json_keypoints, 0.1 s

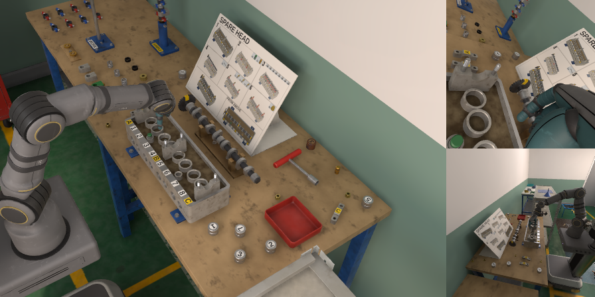R 492 112 166, -9 10 -99, 76 65 0, 30, tips 13 10 105, 13 69 105, 5 37 62. Base. Camera 63 -836 1101, 39 58 -72, 84 -55 2
{"arm": {"points": [502.4, 100.4, 285.0, 472.9, 95.9, 166.1, 511.0, 128.3, 166.0], "thumb": [12.5, 10.1, 104.7], "index": [13.1, 68.9, 105.0], "middle": [5.3, 36.7, 62.4]}, "base": [0.0, 0.0, 0.000]}

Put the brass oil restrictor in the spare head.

{"arm": {"points": [560.8, 57.1, 285.0, 526.0, 75.0, 168.9, 571.9, 93.5, 168.5], "thumb": [13.2, 10.1, 104.7], "middle": [5.3, 36.7, 62.5]}, "base": [0.1, 0.0, 0.000]}
